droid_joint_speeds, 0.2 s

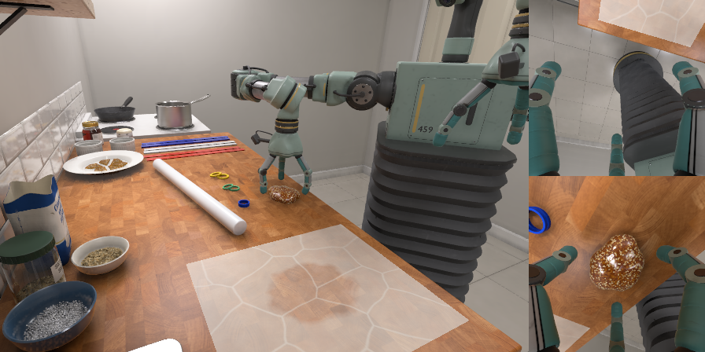R joints -6 90 5 142 -126 109 55, 268 -384 37, 0 -1 -100, -79 61 0, 110, tips 0 -63 147, 55 32 147, -55 32 147. L joints 111 14 -82 92 -114 128 -53, 445 11 244, 0 0 -100, 0 -100 0, 142, tips 0 82 147, 71 -41 147, -71 -41 147. Torso joints 354. Camera 986 -176 361, -87 -32 -37, -35 94 2

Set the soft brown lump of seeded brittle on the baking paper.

[-0.53, -0.02, 0.28, -0.01, -0.13, -0.18, 0.09, 0.22, 0.000, 0.000, 0.000, 0.000, 0.000, 0.000, 0.000, 0.000, 0.000, -0.03, 0.00, 0.01, 0.02, -0.02, -0.01, 0.02, 0.00, 0.000, 0.000, 0.000, 0.000, 0.000, 0.000, 0.000, 0.000, 0.000, 0.010]
